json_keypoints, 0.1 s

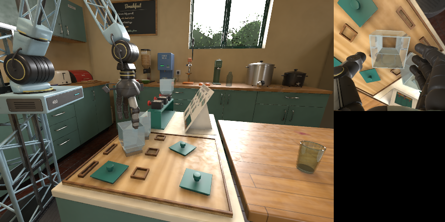R 535 -137 170, 1 0 -100, -43 90 -1, 111, tips 0 -69 176, 30 66 178, 0 66 178, -30 66 178. Base. Camera 651 -780 394, 7 96 -28, 100 -7 1
{"arm": {"points": [533.4, -136.1, 290.4, 562.9, -195.9, 171.0, 506.4, -77.3, 169.9], "thumb": [0.0, -68.6, 175.9], "index": [30.3, 66.0, 178.1], "middle": [0.0, 66.1, 178.1], "ring": [-30.3, 66.1, 178.1]}, "base": [0.0, 0.0, 0.000]}

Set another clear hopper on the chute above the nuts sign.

{"arm": {"points": [531.8, -136.0, 277.4, 561.4, -196.2, 158.0, 504.7, -77.0, 156.8], "thumb": [0.0, -68.2, 175.8], "index": [30.3, 66.0, 178.0], "middle": [0.0, 66.1, 178.0], "ring": [-30.3, 66.2, 178.0]}}
